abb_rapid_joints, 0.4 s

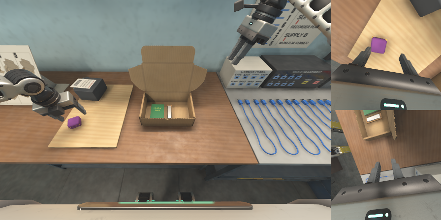R joints 89 41 -67 66 -84 106 -61, 533 -261 279, -7 26 -96, 100 -2 -7, 30. L joints 101 78 -121 106 78 -65 -123, 410 414 86, 16 7 -99, 42 -91 0, 80. Torso joints 451. Base. Head 0 52. Camera 115 0 497, 62 0 -79, 0 -100 0
T_ROB_R: MoveAbsJ [88.9,40.8,-67.5,65.5,-84.2,106.4,-60.7], vmax, fine, tool0;
T_ROB_R: g_MoveTo 30.5;
T_ROB_L: MoveAbsJ [101.2,77.9,-121.0,106.2,77.8,-64.5,-123.3], vmax, fine, tool0;
T_ROB_L: g_MoveTo 79.8;
Set_torso [450.9];
Set_base [0.0,0.0,0.0];
Set_head [-0.1,51.9];

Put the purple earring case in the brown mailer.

T_ROB_R: MoveAbsJ [89.0,40.7,-67.5,65.5,-84.2,106.5,-60.7], vmax, fine, tool0;
T_ROB_L: MoveAbsJ [100.5,80.4,-120.5,103.5,78.4,-63.9,-127.1], vmax, fine, tool0;
